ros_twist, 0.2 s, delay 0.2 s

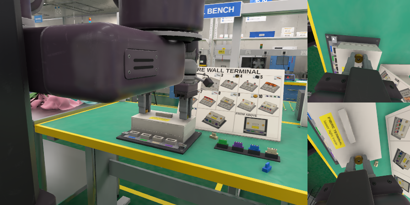R 489 -91 95, 0 0 -100, 99 -11 0, 25. L 490 86 92, 1 1 -100, 99 -11 1, 25. Base. Camera -259 -345 308, 87 45 -21, 46 -89 2

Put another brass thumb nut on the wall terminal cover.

right_twist: {linear: {x: -0.001, y: 0.004, z: 0.003}, angular: {x: 0.02, y: -0.03, z: -2.06}}
right_gripper: {position: 0.022}
left_twist: {linear: {x: 0.001, y: 0.001, z: -0.002}, angular: {x: 0.00, y: 0.00, z: -2.04}}
left_gripper: {position: 0.022}
cmd_vel: {linear: {x: 0.000, y: 0.000}, angular: {z: 0.00}}
